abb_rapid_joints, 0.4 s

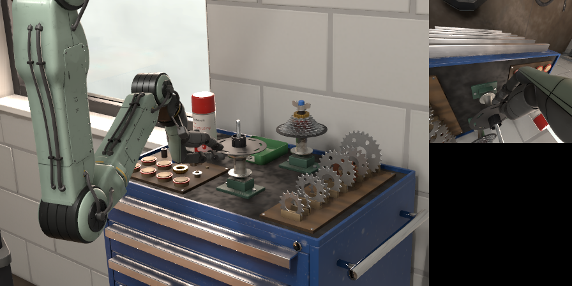R joints -40 -7 128 -6 -80 -120, 484 246 108, 93 1 -36, -31 55 -77, 0, tips 9 54 145, 30 58 150, 9 68 153, -14 52 67. Torso joints 820. Base. Camera -190 -1109 656, 42 85 -33, 89 -45 -5
MoveAbsJ [-39.6,-7.1,127.6,-5.6,-79.8,-120.3], vmax, fine, tool0;
g_MoveTo 0.0;
Set_thumb [8.6,53.7,145.3];
Set_index [30.4,57.8,149.5];
Set_middle [9.2,67.9,153.1];
Set_ring [-14.2,52.0,67.3];
Set_torso [819.9];
Set_base [0.0,0.0,0.0];

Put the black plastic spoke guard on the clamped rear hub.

MoveAbsJ [-40.0,-7.6,126.4,-6.2,-78.0,-120.1], vmax, fine, tool0;
Set_thumb [16.8,58.0,145.1];
Set_index [29.5,55.1,148.9];
Set_middle [8.1,60.8,149.7];
Set_ring [-14.2,52.1,67.3];
